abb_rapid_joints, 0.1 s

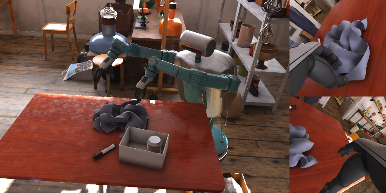R joints 128 44 -74 80 70 -81 35, 740 -280 917, 9 0 -100, 100 0 9, 96, tips 15 -12 123, 21 106 124, 4 106 125. L joints 136 -6 -93 80 74 -92 96, 607 -94 830, 0 0 -100, -99 -17 0, 30, tips 15 -25 125, 21 -69 125, 4 -69 125. Torso joints 31. Camera 1559 921 1684, -59 -61 -52, -74 67 5
T_ROB_R: MoveAbsJ [127.7,43.7,-73.5,80.2,69.6,-81.4,34.8], vmax, fine, tool0;
T_ROB_R: g_MoveTo 96.0;
T_ROB_R: Set_thumb [15.1,-12.1,123.1];
T_ROB_R: Set_index [21.2,105.7,124.2];
T_ROB_R: Set_middle [4.0,106.4,125.3];
T_ROB_L: MoveAbsJ [136.1,-6.5,-93.4,80.3,73.8,-92.0,95.6], vmax, fine, tool0;
T_ROB_L: g_MoveTo 29.6;
T_ROB_L: Set_thumb [15.3,-24.7,124.7];
T_ROB_L: Set_index [20.7,-69.4,125.2];
T_ROB_L: Set_middle [3.9,-69.1,125.1];
Set_torso [31.5];

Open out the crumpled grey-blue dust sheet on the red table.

T_ROB_R: MoveAbsJ [127.2,43.7,-73.7,80.1,69.4,-81.0,34.8], vmax, fine, tool0;
T_ROB_R: Set_thumb [15.0,-12.0,123.1];
T_ROB_R: Set_index [21.2,105.6,124.3];
T_ROB_L: MoveAbsJ [131.3,-6.2,-93.3,82.2,69.4,-92.4,97.5], vmax, fine, tool0;
T_ROB_L: g_MoveTo 30.2;
T_ROB_L: Set_thumb [15.2,-24.7,124.6];
T_ROB_L: Set_index [20.6,-69.6,125.2];
T_ROB_L: Set_middle [3.9,-68.5,125.1];
Set_torso [34.2];
